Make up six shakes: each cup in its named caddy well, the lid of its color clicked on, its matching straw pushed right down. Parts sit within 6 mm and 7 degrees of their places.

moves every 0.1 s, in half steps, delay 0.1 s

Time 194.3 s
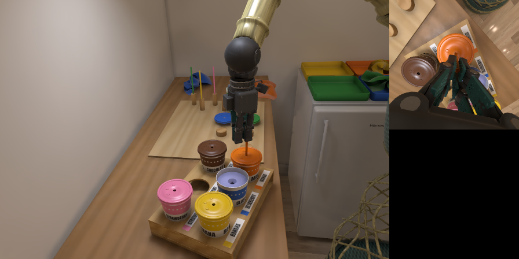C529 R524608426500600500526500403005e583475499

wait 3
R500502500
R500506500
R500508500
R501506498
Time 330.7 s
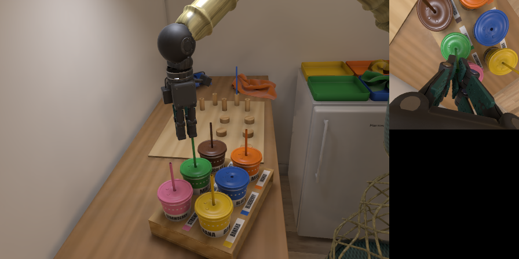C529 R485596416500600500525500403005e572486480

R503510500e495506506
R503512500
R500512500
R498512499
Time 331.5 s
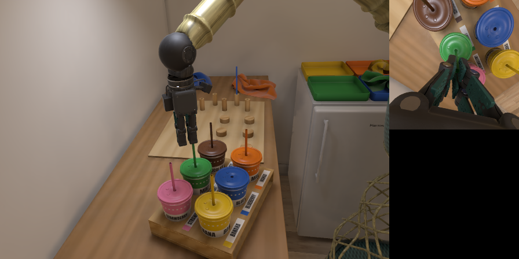C529 R485601416500600500525500403005e571489481

R501512498
R501510498
R502510501
R502510501
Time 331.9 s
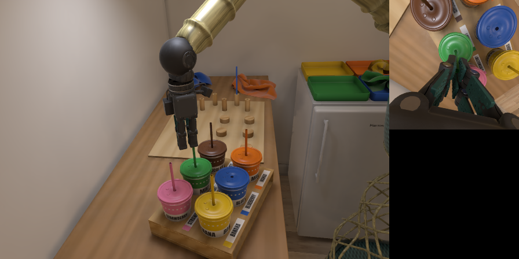C529 R485603416500600500525500403005e570490480

R500512500
R500512500
R501510498
R501510498
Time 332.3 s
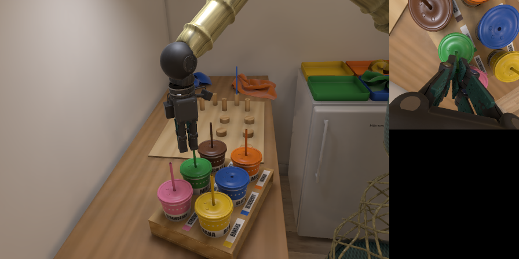C529 R485606416500600500525500403005e569490480

R500510500
R500510500
R500510500
R500512500
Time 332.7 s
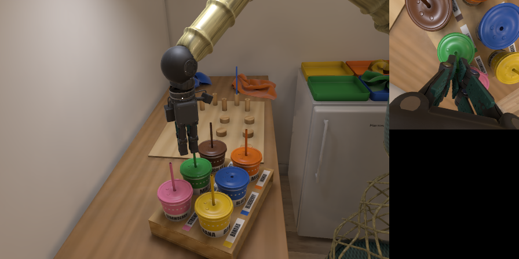C529 R485608416500600500525500403005e569491479

R500512500
R500500500
hold
hold
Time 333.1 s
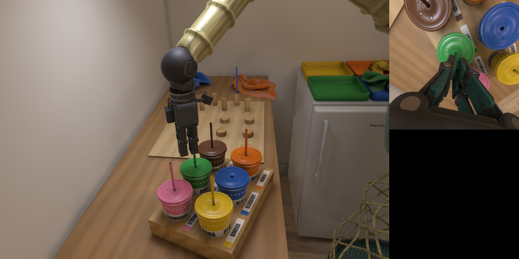C529 R485608416500600500525500403005e569491479

hold
hold
hold
R500500500500500500528
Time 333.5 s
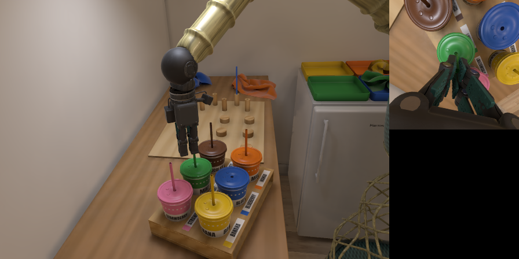C529 R485609416500600500525500403005e569491479

hold
hold
hold
hold
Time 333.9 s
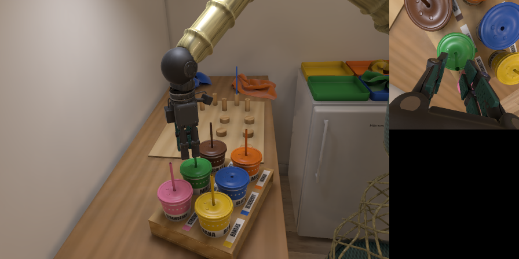C529 R485609416500600500525500403034e569491479

hold
R500494500
R500486500
R500472500
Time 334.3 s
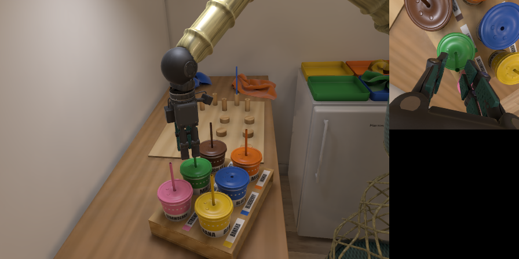C529 R485608416500600500525500403034e569491479

R502460501
R504448508
R508442519
R514446544
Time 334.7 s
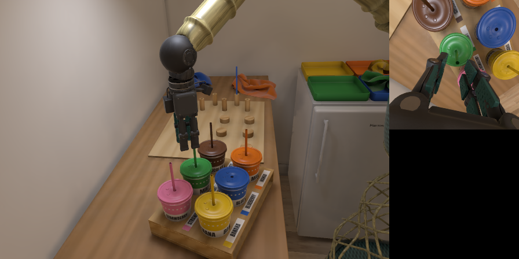C529 R486598417500600500525500403034e573485482

R521456567e530464559
R526474584e530468572
R529488590e530472572
R530496595e532476570
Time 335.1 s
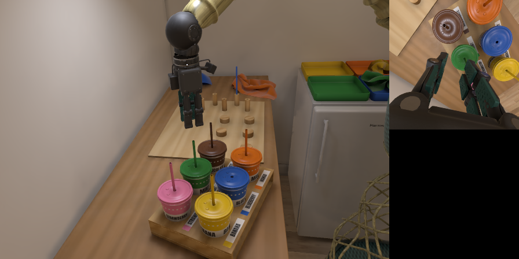C529 R491591432499600500525500403034e580478496

R530498595e533478569
R530500595e531482567
R528500595e531484567
R528500595e534486567
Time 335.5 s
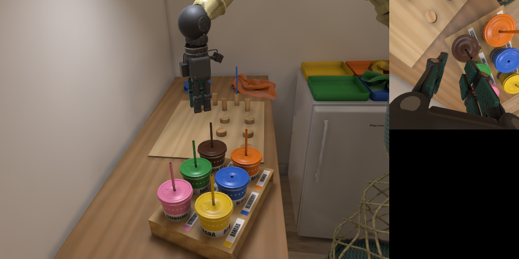C529 R497590453499600500525500403034e587473511

R529498593e537488564
R532498593e539490563
R533500591e539492563
R530502595e539494563
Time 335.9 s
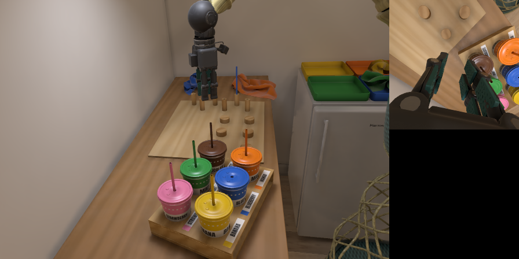C529 R504590474499600500525500403034e596471526

R528500595e541496562
R529500593e540500559
R527500592e541502557
R529500590e543502556
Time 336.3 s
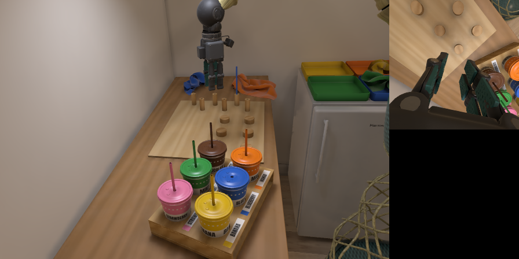C529 R510591495500600500525500403034e605471540

R529498590e545502556
R530498592e545504556
R529498593e547506554
R529498593e548508552
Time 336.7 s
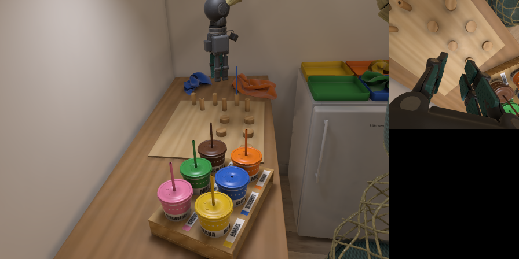C529 R517590515500600500525500403034e616472552

R529498590e548510550
R529498590e548512550
R529498593e548514550
R529500593e547514547
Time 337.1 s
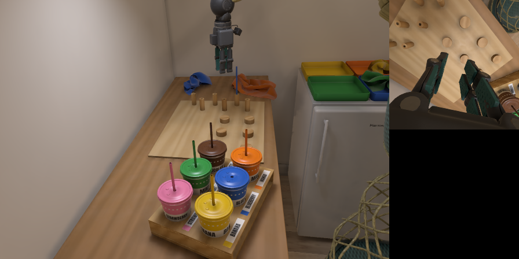C529 R523590535500600500525500403034e627475564

R529500593e547516544
R530502592e547518541
R527502592e545520540
R527500589e543520536
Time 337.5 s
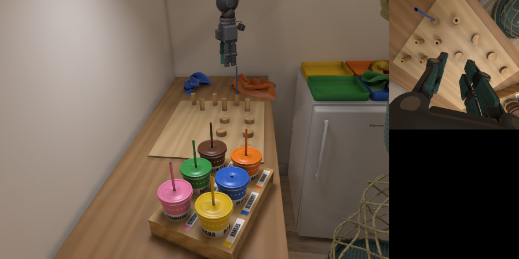C529 R530591556500600500525500403034e638479574

R528502585e540520533
R525506575e534520529
R519512563e524518524
R513522543
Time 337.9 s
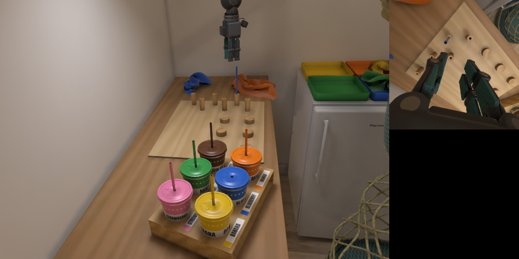C529 R536592574500600499525500403034e645484581

R508528526
R504524511
R502516501
hold
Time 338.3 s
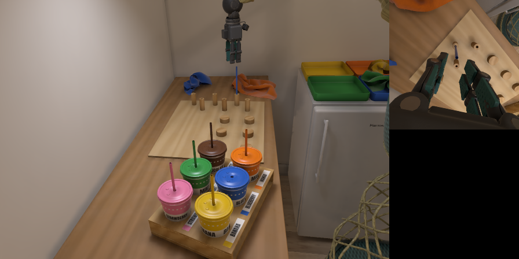C529 R537597579500600500525500403034e645486583

R500502497
hold
hold
R500502497
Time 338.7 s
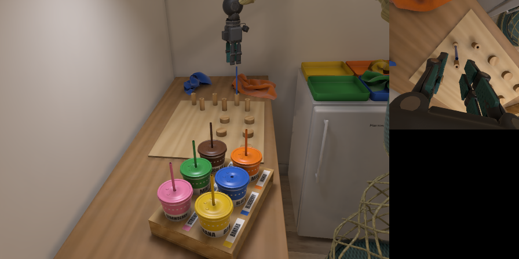C529 R537598579500600500525500403034e645486583

R500506497500500500503
R500512497500500500503
R501518498500500500493
R501526498
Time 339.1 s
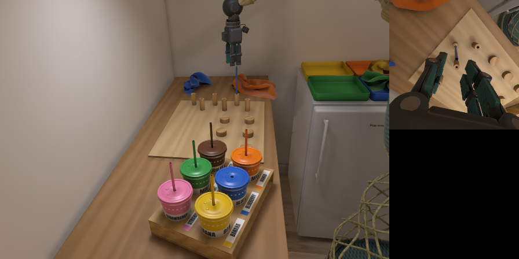C529 R537600579500600500525500403037e644487583

R500532497500500500491e489514507
R500534497
R501532498
R500526497
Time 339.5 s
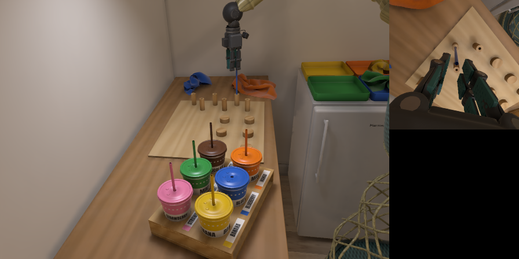C529 R537607579500600500525500403026e641490584

R500522497
R500514497
R500508500500500500503
hold
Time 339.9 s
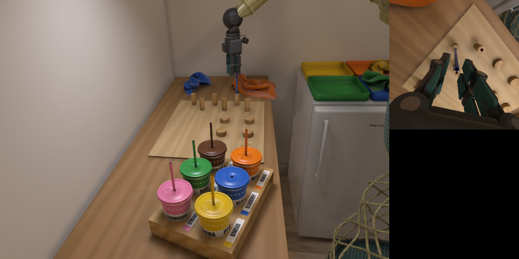C529 R537611579500600500525500403026e639490584

R501500498
R500500497500500500495
hold
hold
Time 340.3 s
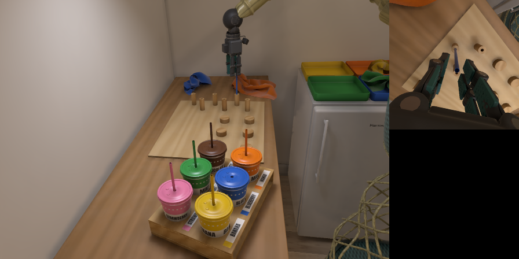C529 R537612579500600500525500403024e639491584

R501498498
hold
hold
hold
R500500500500500500476
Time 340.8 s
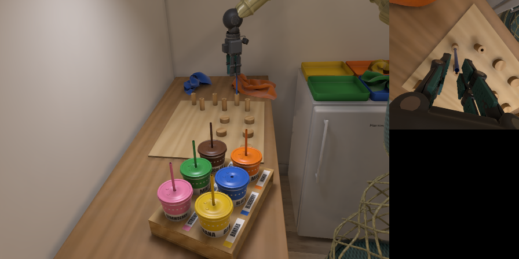C529 R537612579500600500525500403024e639491584

hold
hold
hold
hold
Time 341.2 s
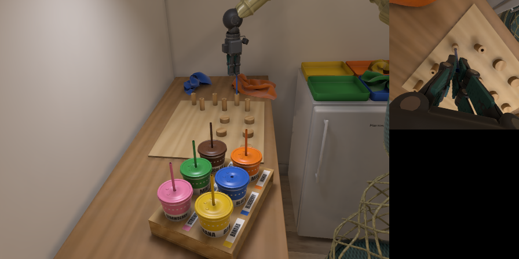C529 R537612579500600500525500403005e639491584

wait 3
R500494497
R500486497
R501476498
R500468500e514492501
R498458499e518490499
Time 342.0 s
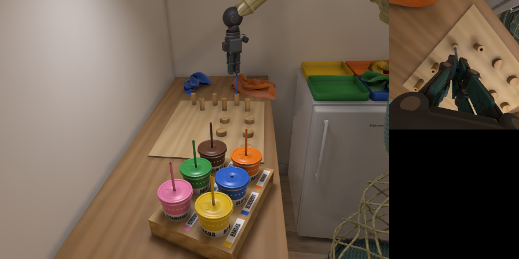C529 R537608579500600500525500403005e641489584

R498448499e519486495
R498438499e522480492
R498426499e523478490
R501418498e526476490
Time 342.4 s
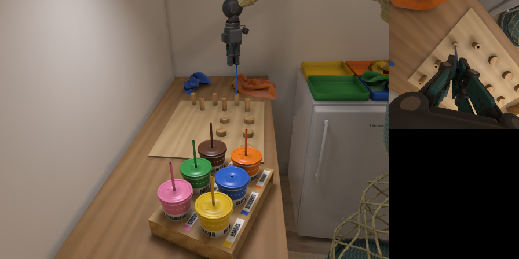C529 R537598579500600500525500403005e645487583

R501410498e527474488
R500402497e525472484
R499398494e523470480
R497398488e520470478
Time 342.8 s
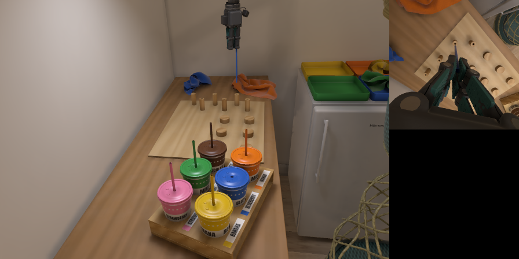C529 R537576579500600500525500403005e652479579

R495400474e512468474
R493414454e505464468
R490430431e495464464
R486452411e488466460
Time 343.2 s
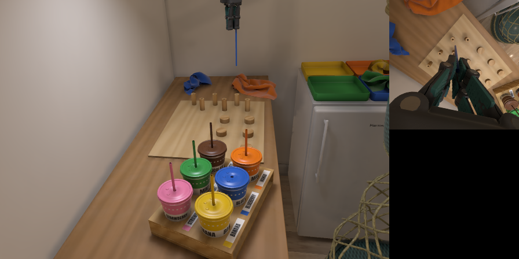C529 R536556571500600500525500403005e653472572

R486472401500500500500e481468460
R486488398e478470460
R484496397e472474461
R484500397e471476460
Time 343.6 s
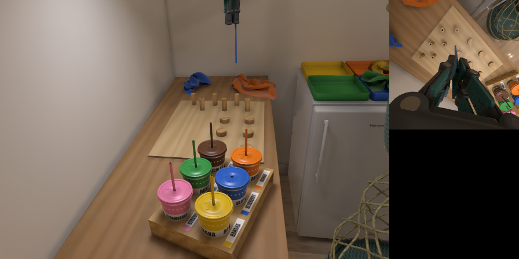C529 R533550550500600501525501403005e648465563

R486500398e471478460
R487500396e470478457
R485500395e467478454
R484500397e466480453
